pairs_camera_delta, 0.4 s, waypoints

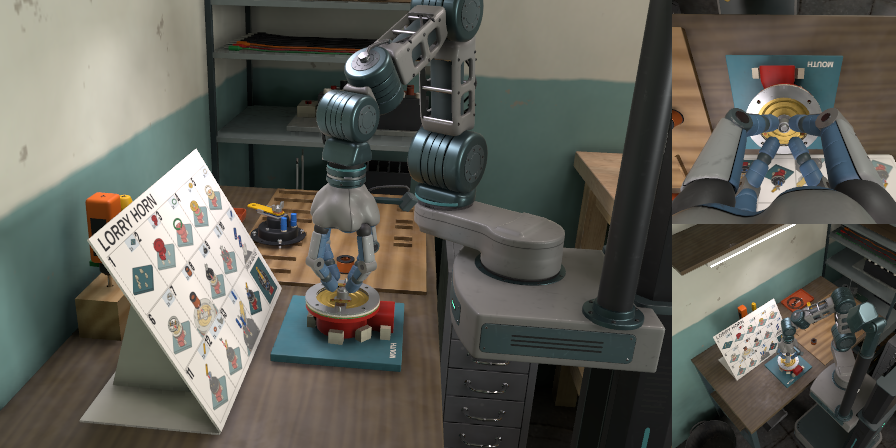R 11 85 1101, -3 93 36, -78 21 -59, 25, tips 0 -22 157, 22 0 157, 0 22 157, -22 0 157. Base. Camera 582, 2 -93 -36

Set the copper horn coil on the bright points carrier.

position x=+3 y=-26 z=+40 rotation rx=+0.0 ry=+5.0 rz=+1.7 grip=+7 thumb thumb_x=+0 thumb_y=-4 thumb_z=+0 index index_x=+5 index_y=+0 index_z=+0 middle middle_x=+0 middle_y=+5 middle_z=+0 ring ring_x=-5 ring_y=+0 ring_z=+0 | base forward=+0 left=+0 turn_left=+0.0
